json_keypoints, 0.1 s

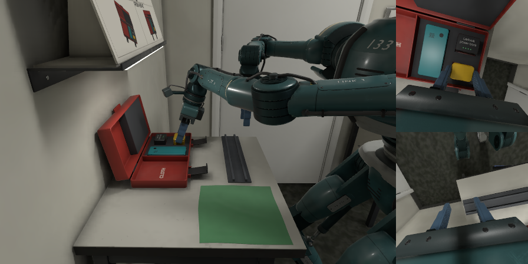R 337 -188 70, 1 0 -100, 0 100 0, 54. L 557 -135 33, 34 0 -94, 0 -100 0, 49. Base. Camera 479 592 378, 2 -91 -42, -100 -2 -1
{"right": {"points": [336.5, -188.5, 189.9, 337.5, -225.5, 69.8, 337.5, -151.2, 69.9]}, "left": {"points": [516.2, -135.3, 145.8, 557.1, -169.6, 33.0, 557.1, -100.5, 33.1]}, "base": [0.0, 0.0, 0.000]}

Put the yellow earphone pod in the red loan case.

{"right": {"points": [336.4, -188.7, 189.9, 337.5, -225.5, 69.8, 337.5, -151.2, 70.0]}, "left": {"points": [516.2, -135.2, 143.8, 557.1, -166.8, 31.0, 557.1, -103.3, 31.1]}}
